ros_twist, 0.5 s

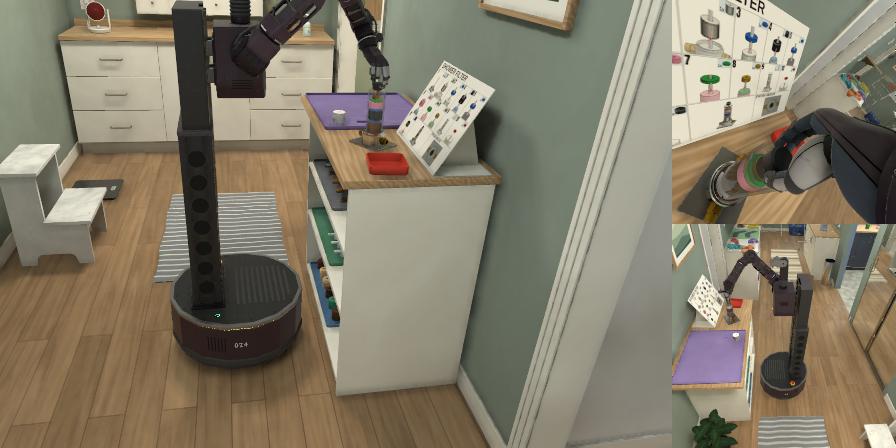R 488 -101 1069, 0 0 -100, 39 -92 0, 29, tips 13 19 105, 20 59 106, 5 61 105, -8 34 56, -18 33 50. Base. Camera -31 -1793 1463, 20 86 -46, 98 -21 5

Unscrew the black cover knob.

twist: {linear: {x: 0.000, y: 0.001, z: -0.002}, angular: {x: 0.00, y: 0.00, z: 0.87}}
gripper: {position: 0.008}
thumb: {thumb_x: 0.005, thumb_y: 0.051, thumb_z: -0.020}
index: {index_x: -0.005, index_y: -0.030, index_z: -0.008}
middle: {middle_x: -0.001, middle_y: -0.032, middle_z: -0.011}
ring: {ring_x: 0.000, ring_y: 0.000, ring_z: -0.007}
little: {little_x: 0.001, little_y: 0.000, little_z: -0.007}
cmd_vel: {linear: {x: 0.000, y: 0.000}, angular: {z: 0.000}}
